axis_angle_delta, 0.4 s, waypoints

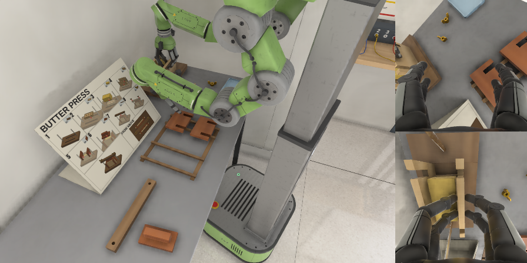R 582 -45 104, -1 0 -100, -96 -29 1, 11, tips 18 -13 146, 18 14 147, -18 14 146, -18 -13 147. L 397 110 105, 2 -60 -80, -86 40 -32, 126, tips 18 73 147, 18 -73 147, -18 -72 147, -18 73 147. Base. Camera -200 742 819, 41 -54 -74, -79 -61 0

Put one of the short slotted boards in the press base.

right position: 0.0 0.0 0.0; rotation: 0.27 -0.31 0.91 0.1; gripper: 2.2; thumb: 0.0 -0.6 0.1; index: 0.0 0.6 -0.1; middle: 0.0 0.5 0.0; ring: 0.0 -0.7 0.0
left position: 0.0 0.0 0.0; thumb: 0.0 0.1 0.0; index: 0.0 -0.1 0.0; middle: 0.0 0.0 0.0; ring: 0.0 0.0 0.0
